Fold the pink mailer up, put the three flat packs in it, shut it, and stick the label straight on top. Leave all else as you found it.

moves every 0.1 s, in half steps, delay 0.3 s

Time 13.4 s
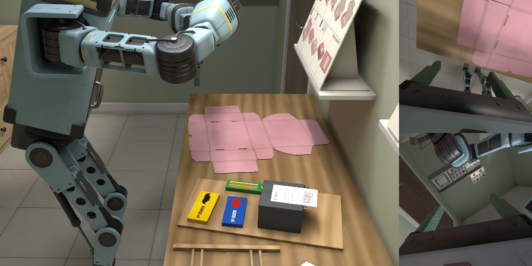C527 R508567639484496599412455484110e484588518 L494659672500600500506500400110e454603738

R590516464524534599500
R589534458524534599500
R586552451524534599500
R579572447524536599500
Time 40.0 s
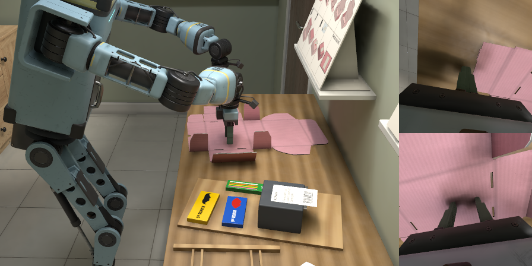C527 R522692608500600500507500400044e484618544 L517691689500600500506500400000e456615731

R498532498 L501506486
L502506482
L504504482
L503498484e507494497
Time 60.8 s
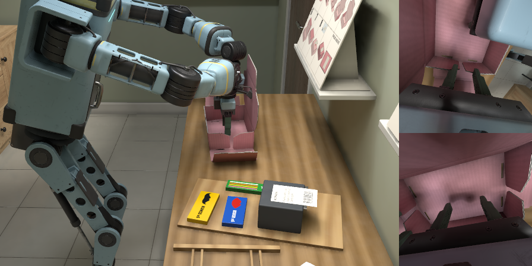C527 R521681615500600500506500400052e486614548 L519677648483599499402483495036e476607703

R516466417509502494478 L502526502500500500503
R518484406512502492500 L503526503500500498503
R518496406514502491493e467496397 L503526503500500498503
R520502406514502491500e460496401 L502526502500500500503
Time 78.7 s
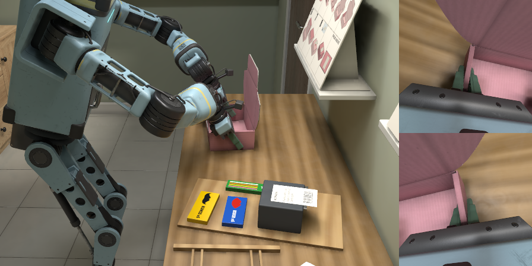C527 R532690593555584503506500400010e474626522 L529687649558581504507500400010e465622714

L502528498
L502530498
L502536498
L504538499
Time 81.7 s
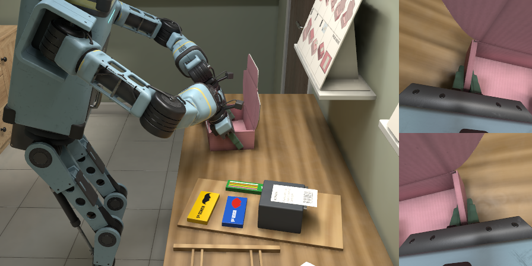C527 R532690593555584504507500400010e474626522 L528689650555583504507500400009e464624714

L504506499499502496508
L502512498
L502516500
L502522500501502496500
L502528500
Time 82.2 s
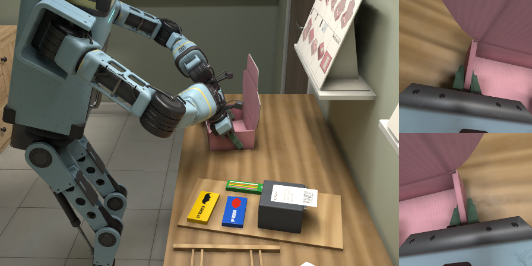C527 R532690593555584504507500400010e474626522 L528689650556583504507500400009e464624714

L500534500
L500540500
L500542500
L500544500
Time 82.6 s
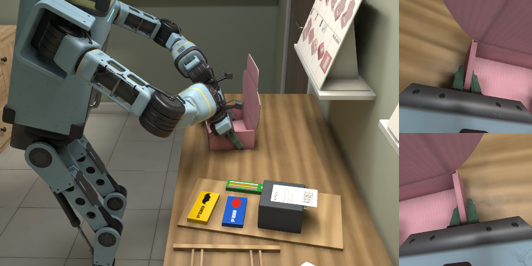C527 R532690593555584504507500400010e474626522 L528690650557582505508500400010e464624713

L500544500
L500544500
hold
hold
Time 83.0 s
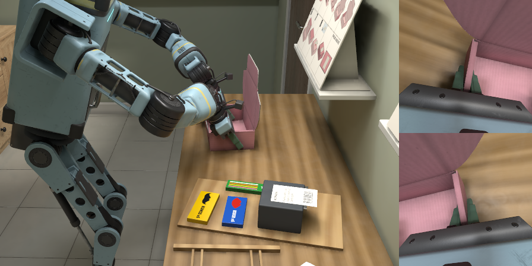C527 R532690593555584504507500400010e474626522 L528690650556583505508501400010e464624713

R497510497499504494516 L498520502499502496516
R489488496499504494521 L489494502499502496521
R476454497500502492500 L475456501
R464422498500500492503 L463420500e496470530
R459412493e502464474 L460408504e500458531
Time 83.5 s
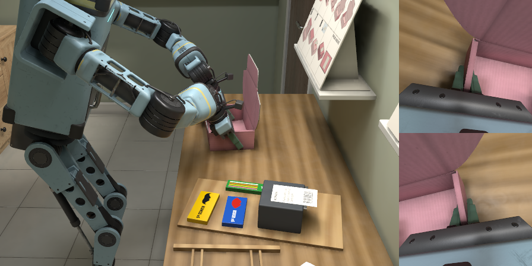C527 R531690593554584503506500400022e474626521 L527690649554584504507500400024e464625715

R462422486500498500506e502462472 L468418507502504498500e498460526
R469450471496486507500 L481444512505516505500
R473480455491476512506 L490472516508526510505
R473494445489470514500 L495482522510532512500
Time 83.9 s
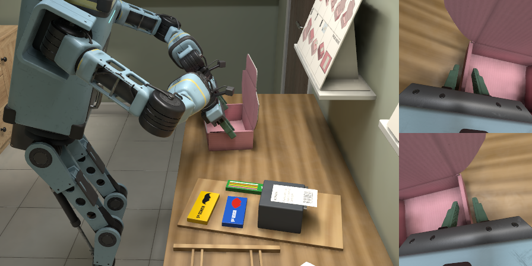C527 R523673592557582504506500400038e474620514 L520673650557582503506500400031e463617721

R474496441489468514507 L497484524510534512497
R474496441489468514500 L499486524510532512500
R472496441491470514506 L499488524510532512500
R472496441490470516500 L498486526510532512500
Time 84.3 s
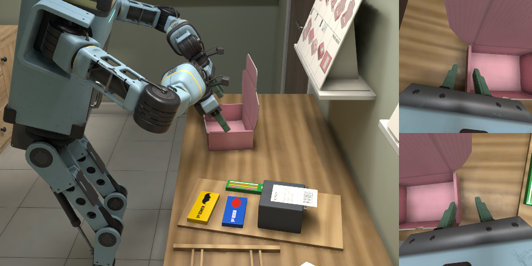C527 R517667582549587508525495403051e469612502 L518665654552586497485506401035e461609728

R474496441489468514507e467462454 L497486526509532514500
R476496440489468514500 L497486526507532514500
R478498440491470514506 L498486526508532512504e492470517
R478500440491470514500 L498484526510532510500
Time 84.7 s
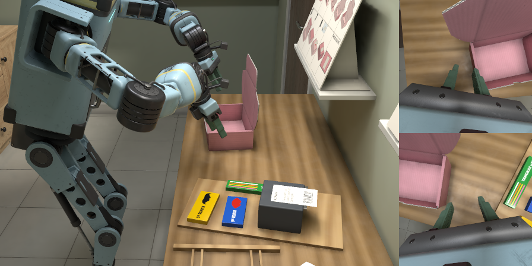C527 R511665569538592512548492413064e462604490 L517661659542590492461510409033e459603733

R479504436489470514500 L498484526510534512497
R480510422489470514500 L497486526510534512500
R480516410489470514500 L498484528510532512500
R482520402489470514500 L498484528510532512500
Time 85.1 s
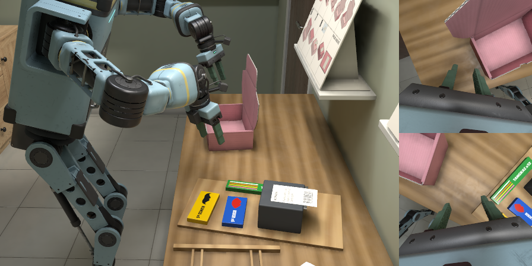C527 R506664555525596512568491427071e453599482 L517657665532594489438512422037e457597736

R485526399489470514500 L498482526510532512500
R487528399491470512500 L498484526510532512500
R488528401491472512500 L498484526510532512500
R490528402489472512500 L498482528510534512505
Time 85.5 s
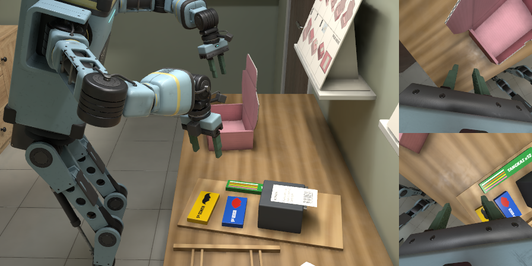C527 R502668535513599508584494446071e443595475 L516653671520597489420510441034e457593737

R491528406489472512500 L498482528510534512500e505480497
R494522425492478510500 L498482528510532512500
R495514446494484507500 L498482528510532512497
R498508471 L498482528510532510500
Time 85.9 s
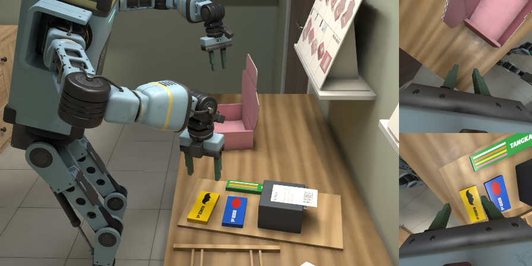C527 R500674513502600503594499465071e436594473 L516649677509599492407505464039e458590737

R500504490498498502500 L498484526508528510500
L499492516505516507500
R500502500 L501498504502506502500
hold
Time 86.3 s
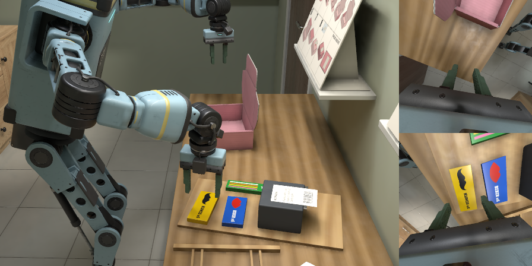C527 R499676503498600500597502475071e435594472 L515644683499600498401499488036e459587736

hold
hold
hold
L498502500
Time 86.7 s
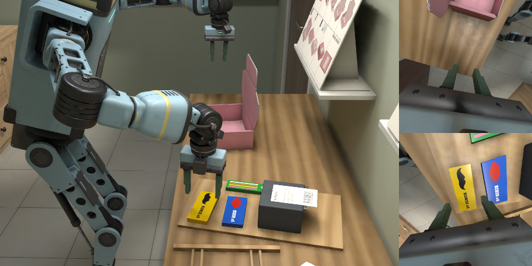C527 R499676503498600499597502475071e435594472 L515644684497600500400497492036e459587735

L496502499
hold
L498502500
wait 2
R501518506500502498500
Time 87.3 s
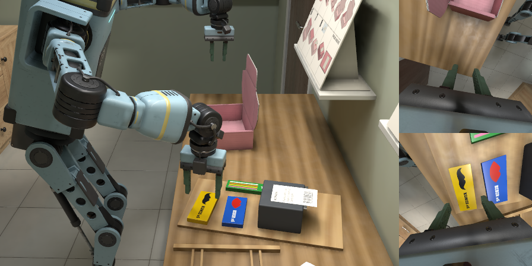C527 R499676503498600499597502475071e435594472 L515644684497600500400497492036e459587736

R501536513500504498503e513504505
R501546513500504498500
R504546511
R501544506500502500495
R500532500
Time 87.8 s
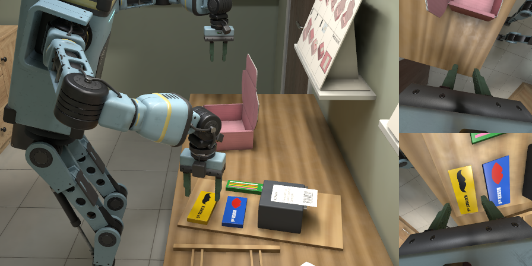C527 R500682505499600500596501473074e438596473 L515644684497600500400497492036e459587736

R498518500
hold
hold
R500500500500500500495
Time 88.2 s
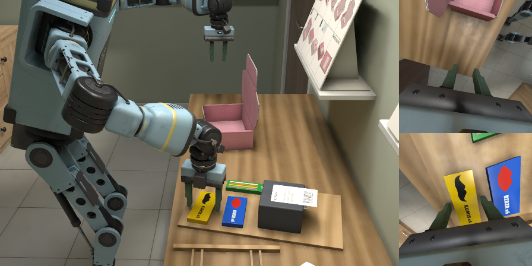C527 R500690506499600500596501472069e440598475 L515644684497600500400497492036e459587736

hold
R500500500502500500495
hold
R500500500500500500495
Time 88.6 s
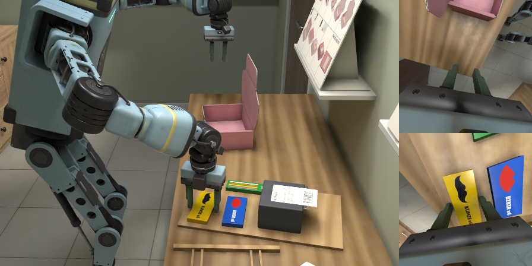C527 R500690506499600500596501472064e440598475 L515644684497600500400497492036e459587736

hold
R500500500500500500495
hold
hold
